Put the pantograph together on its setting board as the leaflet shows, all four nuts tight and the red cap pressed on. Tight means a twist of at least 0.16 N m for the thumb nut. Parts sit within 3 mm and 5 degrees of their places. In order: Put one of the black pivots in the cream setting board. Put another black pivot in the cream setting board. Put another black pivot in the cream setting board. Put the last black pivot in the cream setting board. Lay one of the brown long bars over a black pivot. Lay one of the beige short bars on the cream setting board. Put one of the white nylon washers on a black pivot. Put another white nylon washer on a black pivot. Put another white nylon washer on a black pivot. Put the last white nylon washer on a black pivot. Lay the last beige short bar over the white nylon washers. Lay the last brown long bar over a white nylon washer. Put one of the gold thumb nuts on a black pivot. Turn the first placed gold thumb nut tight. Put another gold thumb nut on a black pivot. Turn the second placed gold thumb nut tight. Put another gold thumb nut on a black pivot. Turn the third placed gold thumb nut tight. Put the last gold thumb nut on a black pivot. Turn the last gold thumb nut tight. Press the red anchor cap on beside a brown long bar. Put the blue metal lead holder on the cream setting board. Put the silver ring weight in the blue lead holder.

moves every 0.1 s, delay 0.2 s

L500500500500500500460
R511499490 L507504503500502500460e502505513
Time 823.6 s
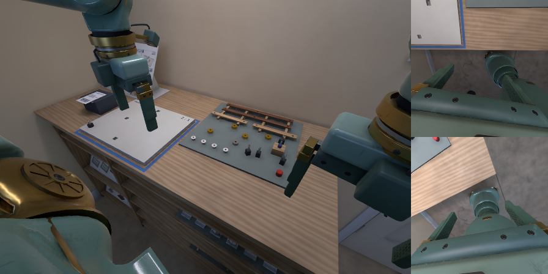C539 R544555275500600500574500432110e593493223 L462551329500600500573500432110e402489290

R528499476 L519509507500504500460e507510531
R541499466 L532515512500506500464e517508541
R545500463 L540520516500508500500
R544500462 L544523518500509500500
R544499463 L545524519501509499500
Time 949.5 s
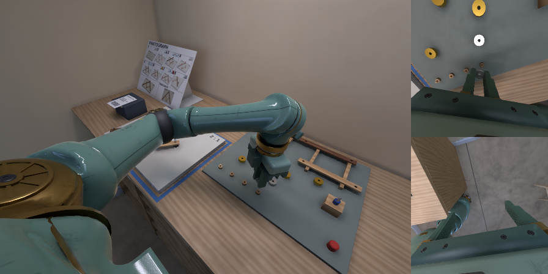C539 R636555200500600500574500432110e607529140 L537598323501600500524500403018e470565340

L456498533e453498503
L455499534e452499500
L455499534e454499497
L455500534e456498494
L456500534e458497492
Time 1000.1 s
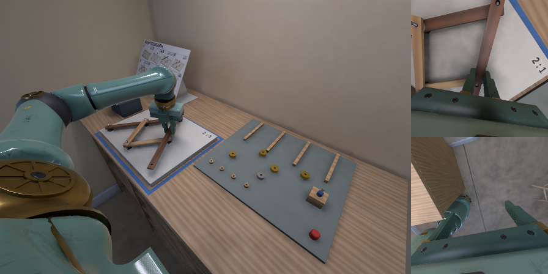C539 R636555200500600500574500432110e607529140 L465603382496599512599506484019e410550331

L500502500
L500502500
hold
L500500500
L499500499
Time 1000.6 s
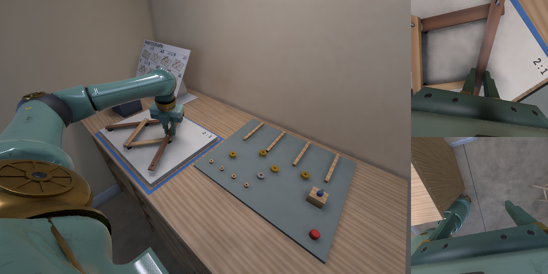C539 R636555200500600500574500432110e607529140 L465604383496599512599506484019e410550331

hold
hold
hold
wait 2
L500499499
L500498499
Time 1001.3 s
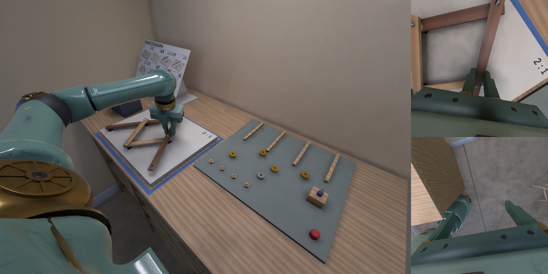C539 R636555200500600500574500432110e607529140 L465604382496599512599506484019e410550331

L500498499499499501500
L499498499498500501500
L499497499499500501500
L500496500
L500494500
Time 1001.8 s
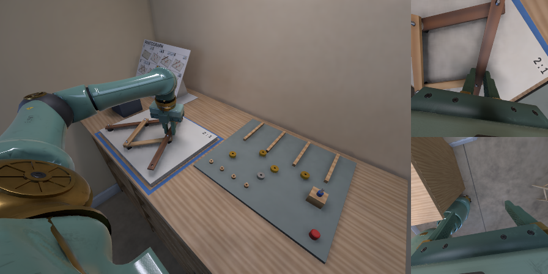C539 R636555200500600500574500432110e607529140 L465603382495599510598507484019e411550331

hold
L499500499
L500503499
L500505500
L500504500
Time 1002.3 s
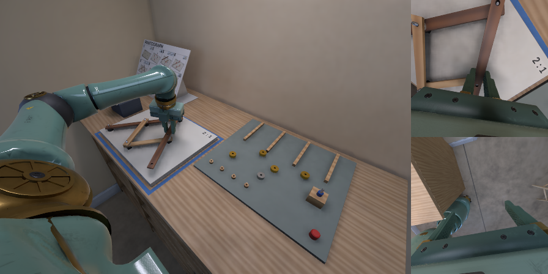C539 R636555200500600500574500432110e607529140 L465602382494599511599507484019e411550331

L500503500
L500500499
hold
L499500500
hold
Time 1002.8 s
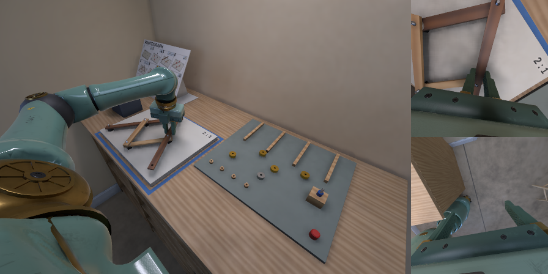C539 R636555200500600500574500432110e607529140 L465603382494599510598507484019e411550331

hold
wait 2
L500499499
L500498499
hold
L501499500
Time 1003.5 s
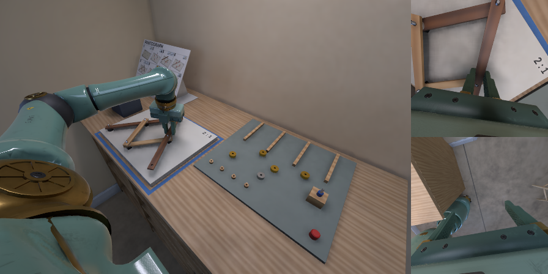C539 R636555200500600500574500432110e607529140 L465603382494599510599507484019e411550331

L501501501
L500503501
L500504500
L500503499
L500502499
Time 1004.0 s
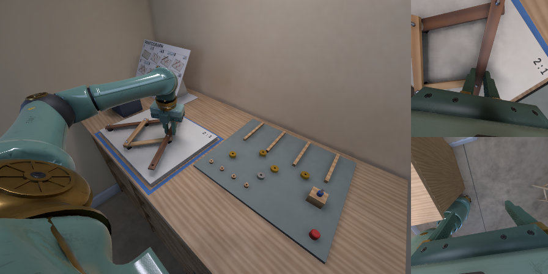C539 R636555200500600500574500432110e607529140 L465604382494599511599507485019e411551331

L500501499
L500501499499500500500
L499500499498500500500
L500500500497500500500
L500501499497500500500
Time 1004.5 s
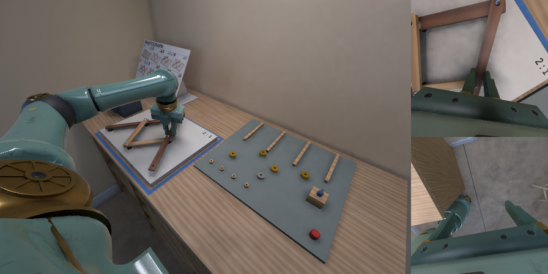C539 R636555200500600500574500432110e607529140 L465605382494599510599507484019e412551332

L500500500500500500500
L500500499500500500500
hold
hold
hold
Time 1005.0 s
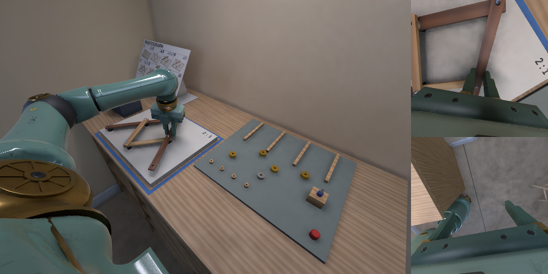C539 R636555200500600500574500432110e607529140 L465605382494599509599507484019e412551332

hold
L500500499499500500500
hold
L500499499
L499499500
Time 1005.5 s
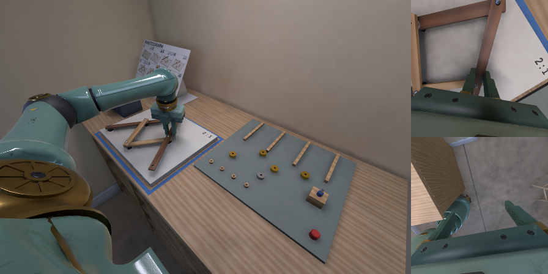C539 R636555200500600500574500432110e607529140 L465605382494600508599507484019e412551332

hold
L499500500
L499502500
L500502500499500501500
L500499500500500500500
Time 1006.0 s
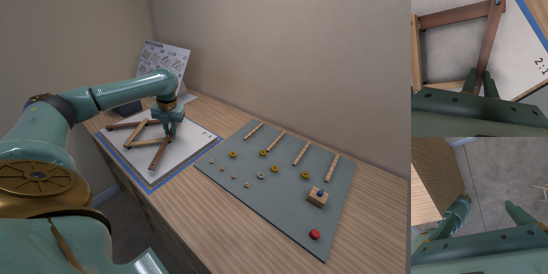C539 R636555200500600500574500432110e607529140 L465605382495600508599507484019e412551332

L500499499499500500500
hold
hold
L499500500
hold
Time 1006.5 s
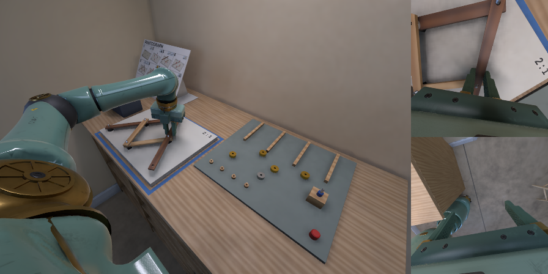C539 R636555200500600500574500432110e607529140 L465605382494600508599507484019e412551332

hold
hold
L500499499
hold
L499499500
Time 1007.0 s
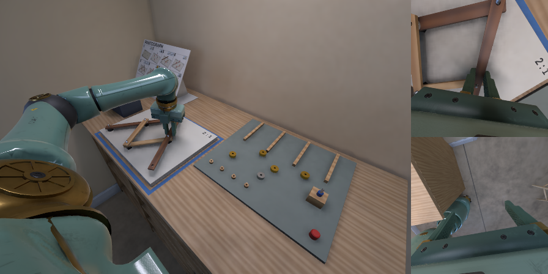C539 R636555200500600500574500432110e607529140 L465605382494600508598507484019e412551332

L499499500
L499500500
L500502500
hold
L500500500
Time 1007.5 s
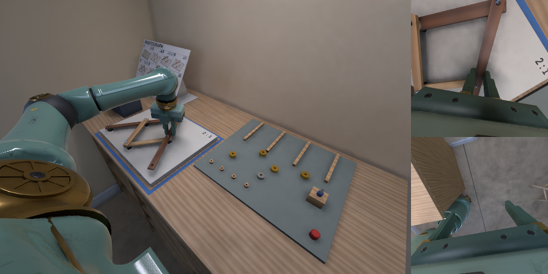C539 R636555200500600500574500432110e607529140 L465605382494600508599507484019e412551332

hold
L500500499
hold
hold
hold
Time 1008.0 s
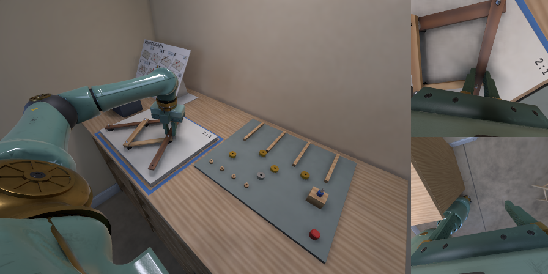C539 R636555200500600500574500432110e607529140 L465605382494600508599507484019e412551332

hold
L499499499
hold
L499499499499500496500
L499499500498500488500
L499500501498500487500
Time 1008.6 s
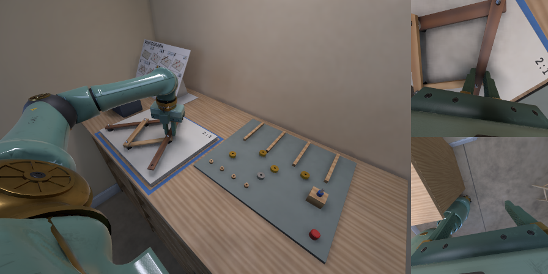C539 R636555200500600500574500432110e607529140 L465605382495600508599506484019e412551332

hold
L500501500
hold
hold
L499501500499500500500
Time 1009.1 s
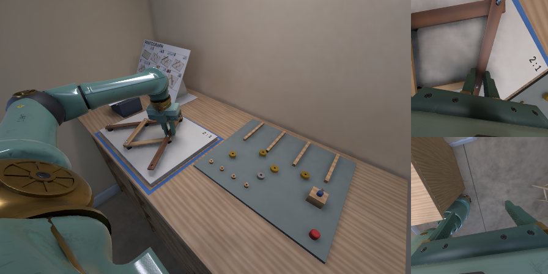C539 R636555200500600500574500432110e607529140 L465605382508600506598493484019e408548329

L500501500498500501500
L500500500500500500500
L500500499499500500500
L499500499499500500500
hold
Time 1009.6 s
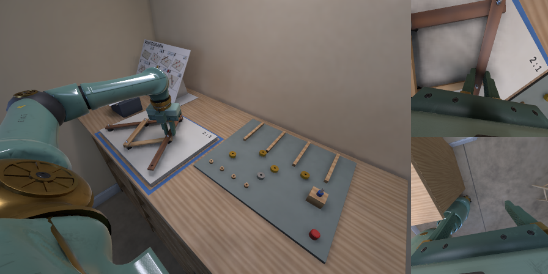C539 R636555200500600500574500432110e607529140 L465605382508600506598494484019e408548329

hold
hold
hold
L499500500499500500500
L499499500
L499499499
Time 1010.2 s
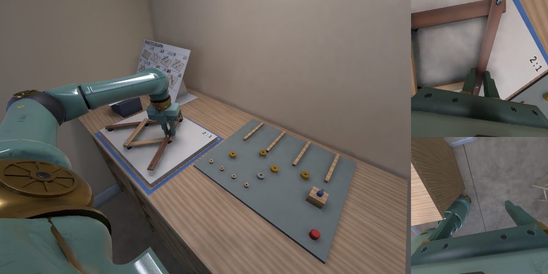C539 R636555200500600500574500432110e607529140 L465605382507600506598494484019e408548329

hold
L499500499499500501500
L499502499498500503500
L499502499497499505500
L499502499497499505500
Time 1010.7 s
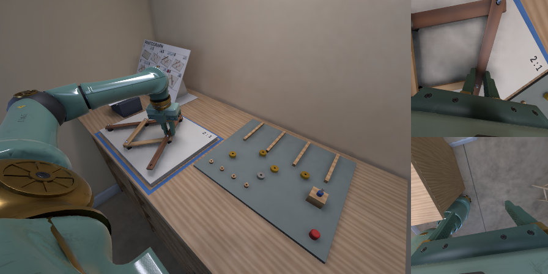C539 R636555200500600500574500432110e607529140 L465605382507600505598494483019e408548330

L499502499498500504500
L499502499498500502500
L499500500500500499500
L499500499500500497500
hold
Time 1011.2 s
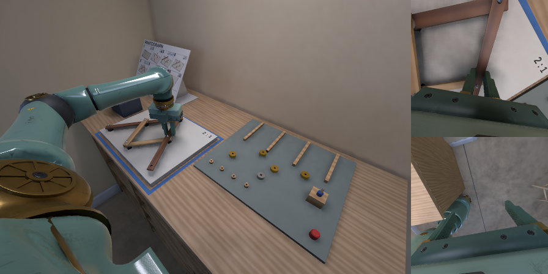C539 R636555200500600500574500432110e607529140 L465605382501600503599499484019e411551331

hold
hold
hold
L500501500500500499515
hold
hold
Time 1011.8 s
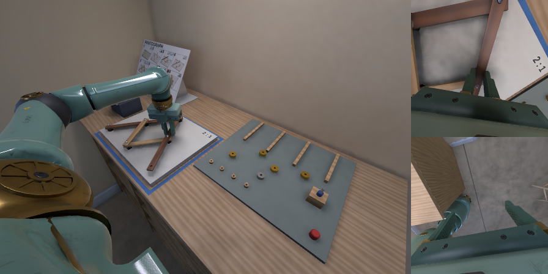C539 R636555200500600500574500432110e607529140 L464605382504600503599497484020e410550331

hold
L500495499
L500478499
L500462499
L500458499
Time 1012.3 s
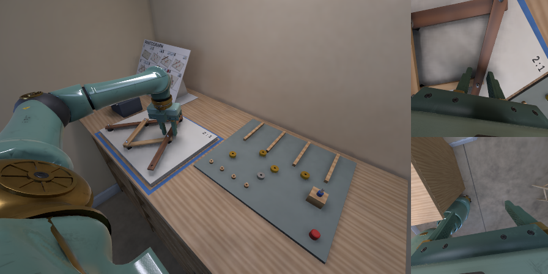C539 R636555200500600500574500432110e607529140 L465604382504600503599496484034e410550330

L499466499
L499480500
hold
hold
hold
